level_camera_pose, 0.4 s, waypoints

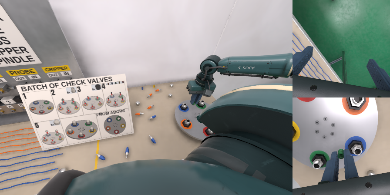R 252 424 400, 0 100 0, -100 0 -5, 12. L -467 270 -149, 0 100 0, -51 0 -86, 110. Base. Head -34 45. Camera 535, 0 70 71, 100 0 0
R563606350500600500400500495012 L383567213500600500449500414110 B500500500 E500500

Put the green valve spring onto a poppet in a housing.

R579607358500600500400500505009
